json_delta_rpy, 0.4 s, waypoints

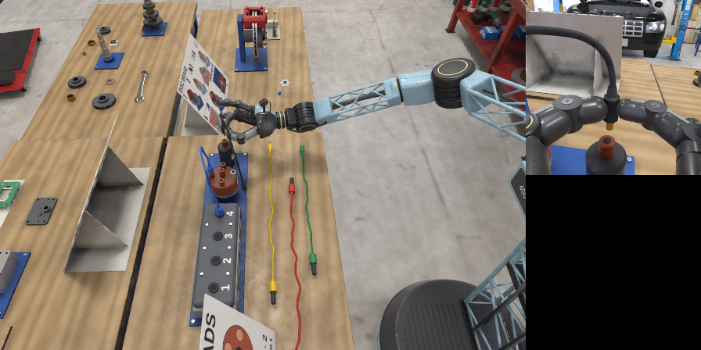R 934 -442 1033, 98 18 -2, 18 -98 1, 8, tips 0 -18 159, 30 95 176, 0 13 161, -30 94 177. Camera 721 516 1928, 6 -64 -77, -100 -6 -3

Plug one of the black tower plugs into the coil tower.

{"arm": {"position": {"x": 2.0, "y": 0.2, "z": -2.6}, "rotation": {"roll": 0.1, "pitch": 0.8, "yaw": -0.4}, "grip": 0.00, "thumb": {"thumb_x": 0.0, "thumb_y": 15.1, "thumb_z": -10.0}, "index": {"index_x": 0.0, "index_y": -0.2, "index_z": 0.1}, "middle": {"middle_x": 0.0, "middle_y": -23.9, "middle_z": -16.9}, "ring": {"ring_x": 0.0, "ring_y": 0.6, "ring_z": -0.8}}}
